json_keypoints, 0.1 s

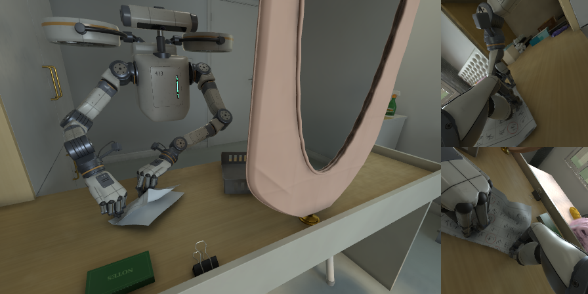R 488 -269 15, -6 -4 -100, 82 57 -8, 0, tips 14 42 125, 17 51 125, 6 45 63, -10 43 56, -22 42 51. L 418 -186 15, 23 -36 -90, -49 76 -43, 0, tips 14 -44 123, 24 -47 125, 6 -49 125, -11 -43 56, -22 -42 51. Camera 1089 -229 438, -83 43 -36, 45 89 2
{"right": {"points": [495.1, -263.4, 134.6, 479.5, -274.2, 15.7, 495.9, -262.8, 14.2], "thumb": [13.9, 42.2, 124.6], "index": [16.9, 51.4, 125.2], "middle": [6.4, 44.8, 63.0], "ring": [-10.2, 43.3, 55.9], "little": [-22.0, 41.7, 50.9]}, "left": {"points": [389.8, -142.0, 122.7, 412.6, -178.2, 10.2, 422.4, -193.3, 18.8], "thumb": [14.5, -44.0, 122.6], "index": [24.2, -46.8, 124.6], "middle": [6.1, -48.7, 125.0], "ring": [-10.5, -43.3, 56.2], "little": [-22.2, -41.8, 51.2]}}

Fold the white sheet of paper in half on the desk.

{"right": {"points": [494.7, -263.2, 131.6, 478.3, -274.4, 12.8, 494.7, -263.0, 11.2], "thumb": [15.9, 55.1, 120.1], "index": [18.5, 41.7, 121.4], "middle": [6.3, 44.6, 63.2], "ring": [-10.7, 42.8, 56.3], "little": [-21.4, 41.7, 51.6]}, "left": {"points": [390.2, -143.0, 121.3, 412.7, -178.7, 8.5, 422.7, -194.0, 17.1], "thumb": [15.9, -51.4, 120.2], "index": [22.0, -41.6, 122.5], "middle": [5.5, -43.8, 122.4], "ring": [-10.7, -43.6, 56.0], "little": [-21.8, -41.7, 51.2]}}
